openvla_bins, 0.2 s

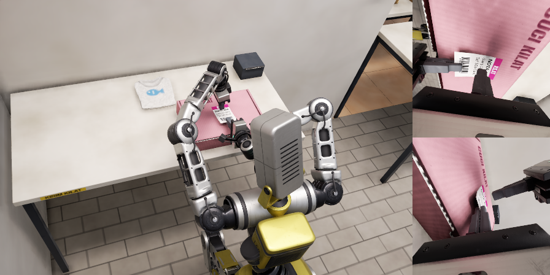R 93 -69 1507, -34 -54 77, 0 -82 -57, 0. L 63 -130 1513, 12 57 81, -33 -75 58, 0. Base. Camera 1196, 9 -63 -77

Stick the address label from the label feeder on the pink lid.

128 129 129 127 128 128 0 134 131 136 124 120 134 0 128 128 128
